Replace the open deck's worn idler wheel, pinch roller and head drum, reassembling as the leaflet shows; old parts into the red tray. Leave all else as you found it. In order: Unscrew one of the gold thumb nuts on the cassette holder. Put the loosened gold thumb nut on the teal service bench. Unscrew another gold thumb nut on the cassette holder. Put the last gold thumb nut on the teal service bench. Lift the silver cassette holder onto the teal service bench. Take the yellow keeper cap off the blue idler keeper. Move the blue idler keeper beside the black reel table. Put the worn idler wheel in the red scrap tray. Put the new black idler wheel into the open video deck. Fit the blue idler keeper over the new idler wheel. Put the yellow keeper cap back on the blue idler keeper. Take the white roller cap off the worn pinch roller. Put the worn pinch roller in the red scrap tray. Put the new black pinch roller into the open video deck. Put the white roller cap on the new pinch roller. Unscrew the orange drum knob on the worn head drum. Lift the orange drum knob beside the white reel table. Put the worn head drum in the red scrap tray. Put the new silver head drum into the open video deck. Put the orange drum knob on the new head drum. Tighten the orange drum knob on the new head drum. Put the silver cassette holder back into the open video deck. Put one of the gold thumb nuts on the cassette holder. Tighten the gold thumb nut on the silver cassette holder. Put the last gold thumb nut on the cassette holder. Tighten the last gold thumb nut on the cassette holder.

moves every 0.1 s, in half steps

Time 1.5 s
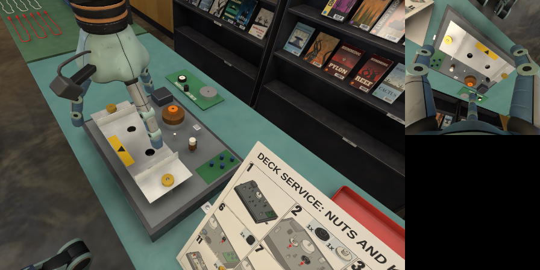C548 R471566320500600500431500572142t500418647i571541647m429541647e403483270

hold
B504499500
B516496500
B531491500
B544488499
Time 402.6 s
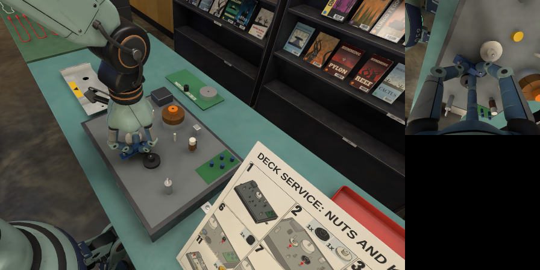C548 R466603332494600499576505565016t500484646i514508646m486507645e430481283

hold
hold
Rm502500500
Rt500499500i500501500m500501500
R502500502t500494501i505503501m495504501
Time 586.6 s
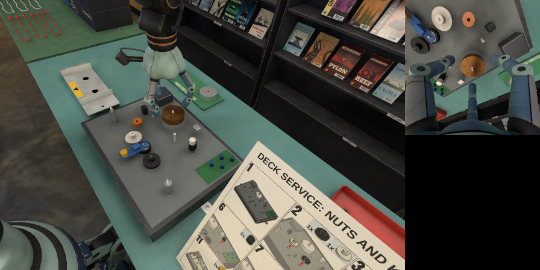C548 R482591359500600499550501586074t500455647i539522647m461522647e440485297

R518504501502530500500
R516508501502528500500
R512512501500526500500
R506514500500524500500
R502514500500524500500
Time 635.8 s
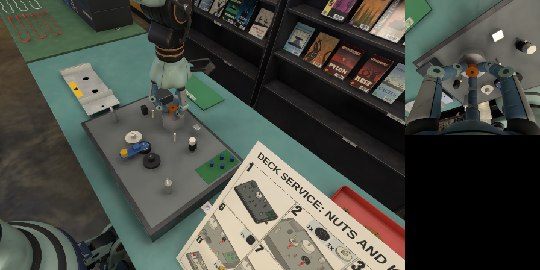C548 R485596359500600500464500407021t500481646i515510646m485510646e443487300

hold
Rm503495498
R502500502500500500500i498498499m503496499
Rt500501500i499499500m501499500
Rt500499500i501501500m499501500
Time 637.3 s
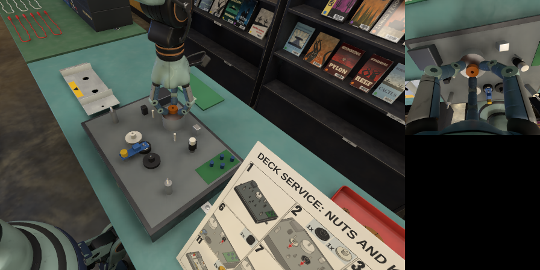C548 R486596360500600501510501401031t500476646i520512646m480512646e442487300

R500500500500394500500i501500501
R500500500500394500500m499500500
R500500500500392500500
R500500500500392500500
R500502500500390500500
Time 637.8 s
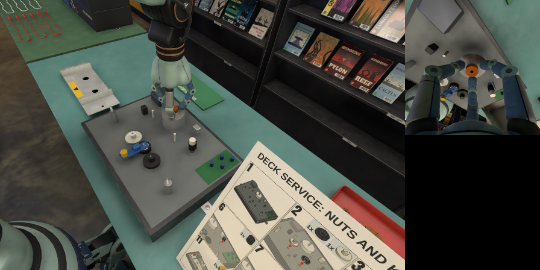C548 R486596360500600501590500456033t500476647i521512647m479512647e443487300

R500502500500392500500
R500500500500394500500
R500498500500394500500
R500498500498394500500
R500500500498392500500
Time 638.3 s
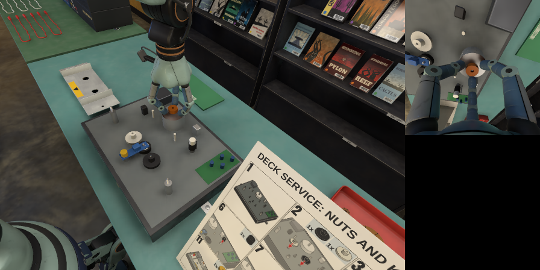C548 R486596359500600500585500553033t500476647i521512647m479512647e443487300

R500502500500392500500
R500500500500394500500
R500500500500394500500
R500500500500392500500
R502500500500392500500
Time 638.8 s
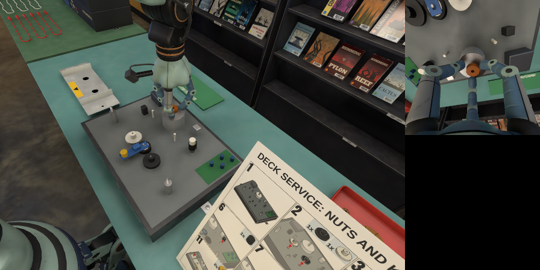C548 R486596359500600500499500600033t500476647i521512647m479512647e443487300

R502500500500394500500
R500500500498394500500
R498500500498392500500
R500500500500394500500
R500500500500392500500
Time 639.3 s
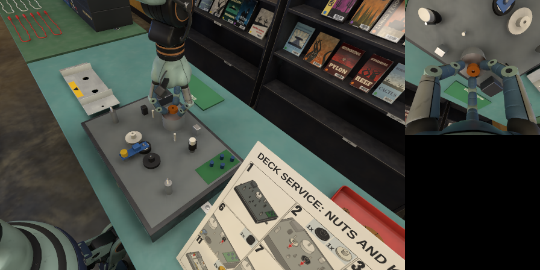C548 R486596359500600499415500553033t500476647i521512647m479512647e443487300

R500500500500392500500
R500500500500392500500
R500500500500394500500
R500500500500396500500
R500500500500412500500
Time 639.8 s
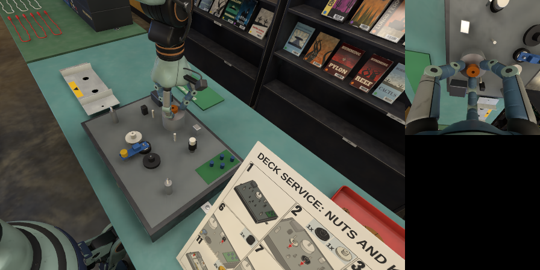C548 R486596360500600500409500459033t500476647i521512647m479512647e443487300

R500500500502432500500t500501500i499499500m501500500
R500502500502460500500t500504499i495497498m505497498
R500504500500488500500t500501500i499499500m501500500
Rt500504499i495497498m505497498
Rt500499500i501501500m499501500
R500500500500500500500t500503499i496498499m503498499
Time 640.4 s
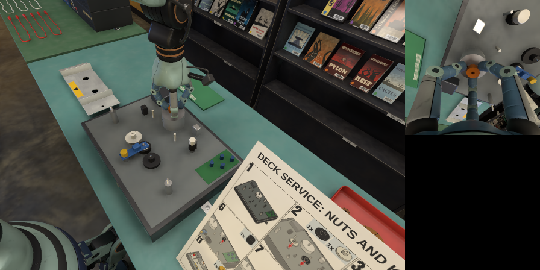C548 R486596360500600500422500438025t500479646i517510646m482510646e443487300

Rt500506498i493496497m507496497
Rt500508497i490494496m510494496
hold
Rt500505498i491495496m509495496
hold
Ri491496496
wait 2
R500500502500526500500
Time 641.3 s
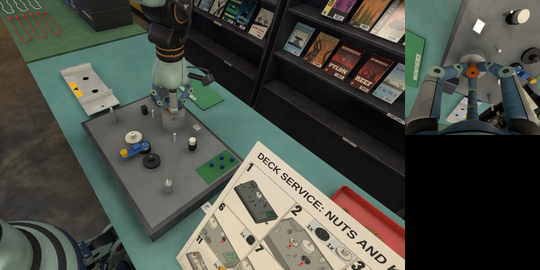C548 R486596360500600500420500440020t500483645i516509645m484509645e443487300

R500500502500554500500
R500500500500576500500i490496496
R500500500500592500500
R500498502500600500500
R502498502500602500500
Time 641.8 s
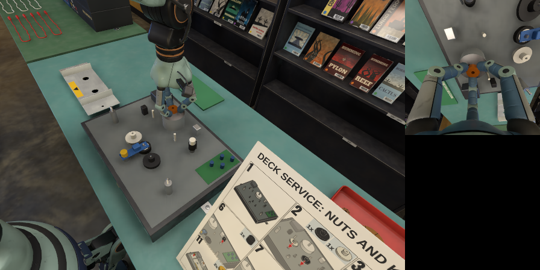C548 R486596359500600500401500514020t500483645i517508646m485510645e443487300

R502500502500602500500i489497495
R500500502500600500500
R500500502500598500500m507494496
R502500502500600500500
R502500502500600500500i489498495
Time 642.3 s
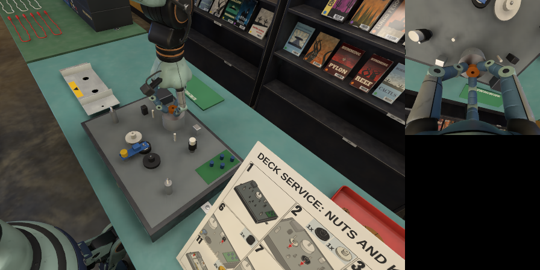C548 R486597359500600499454500589020t500482645i517508646m485509645e443487300

R502498502500602500500
R502498502500600500500
R502500502500602500500
R502500502500600500500
R502498502500600500500
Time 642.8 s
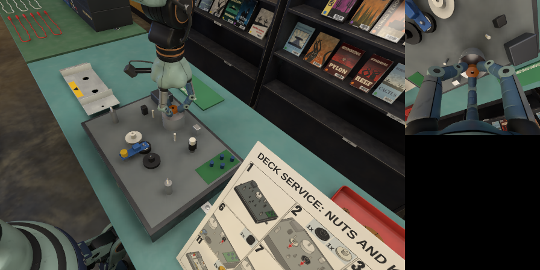C548 R485597359499600499545501589020t500482645i516508645m484508645e443487300

R502498500500602500500
R502498500500602500500
R502498500500600500500
R502498500500598498500
R502498500500600498500
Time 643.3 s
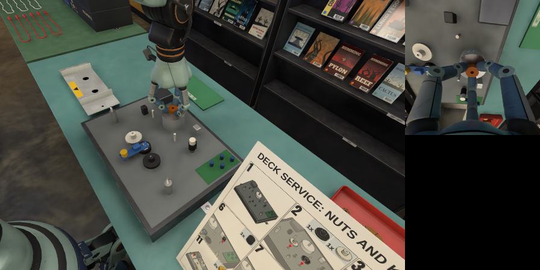C548 R485597360500600500599500516020t500482645i516508645m484508645e443487300

R502498500500602500500
R502498500502600500500
R502498500500600500500
R500498500500602500500i490499496m509497496
R500498500500602500500
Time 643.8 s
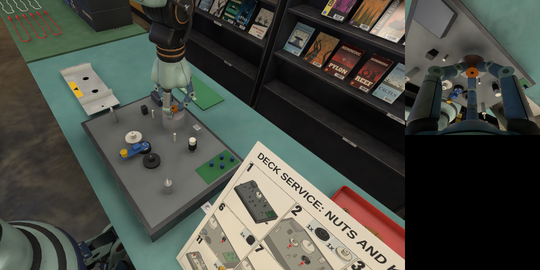C548 R486597360499600500570501429020t500482645i515509645m483509645e443487300

R500498500500602500500
R500498498500600500500
R502498498500600498500
R502498500500596498500
R500498500500584500500
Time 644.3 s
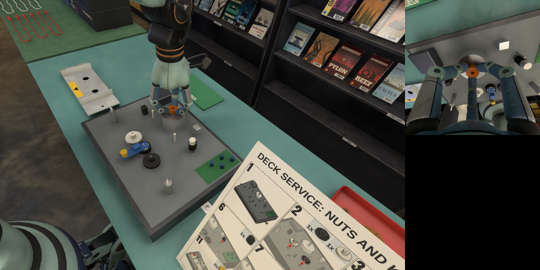C548 R486597360500600501485501401020t500482645i515509645m483509645e443487300

R500498500500564500500
R500498500500536500500i491497496
Rm510495496
hold
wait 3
R500496500
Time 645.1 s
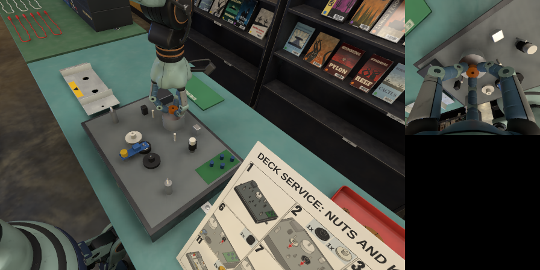C548 R486596360500600501464501407020t500483645i515509645m483509646e443487300

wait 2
Rt500504498i493498497m508496496
Rt500501500i498499499m503499499
Rt500499500i501501500m499501500
Rt500497500i503502500m497502500
Rt500497500
hold
Rt500498500i502501500
R500498500t500498501i502501501m499501501
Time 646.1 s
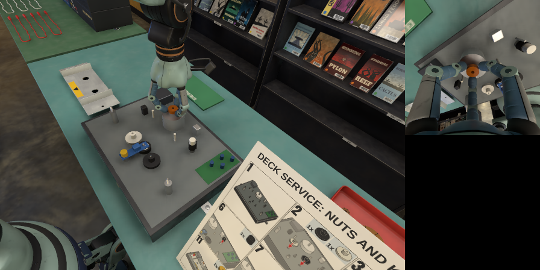C548 R486596360500600501464501407028t500479645i519511646m480511646e443487300

R500498500500496500500t500497501i502501501
R500498500500474500500
R500500500500446500500m499500500
R500500498500420500500i501500500
R500500498500400500500
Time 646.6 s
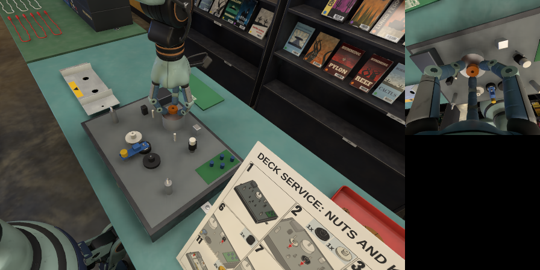C548 R486596360500600501501501400032t500476646i520512647m479512647e442487299

R500500500500396500500
R500500500500394500500
R500500500500392500500
R500500500500390500500
R500500502500392500500
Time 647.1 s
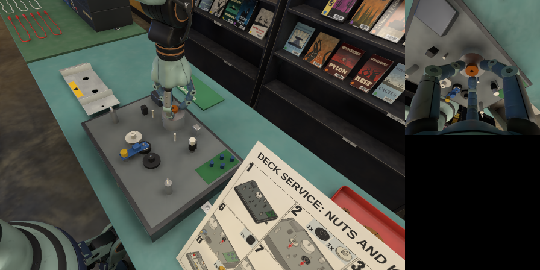C548 R486596359500600501585500447032t500476646i521512647m479512647e443487300

R500500502500394500500
R500500500500392500500
R500500500500392500500
R500500500500392500500
R500500500500394500500
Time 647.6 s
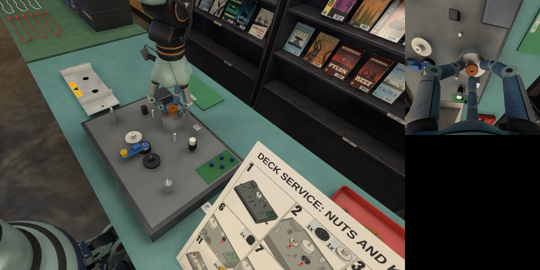C548 R486596360500600500590500543032t500476646i521512647m479512647e443487300

R500500500498392500500
R500500500498392500500
R500502500500392500500
R500502500500392500500
R500500500500392500500
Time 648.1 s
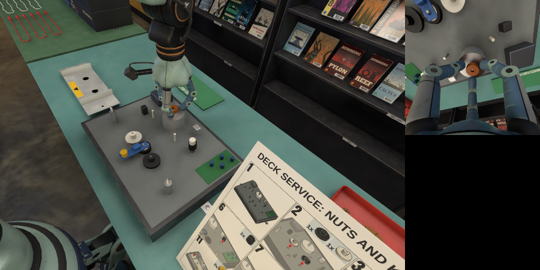C548 R486596359500600499510501600032t500476646i521512647m479512647e443487300

R500500500500394500500
R500500500500392500500
R500500500500392500500
R500498500500392500500
R502498500500392500500
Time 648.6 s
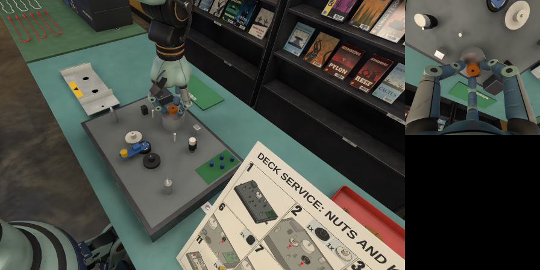C548 R486596360500600500421500561032t500476646i521512647m479512647e443487300

R502500500500394500500
R500502498500394500500
R500500498500392500500
R500498500500394500500
R500500502500412500500
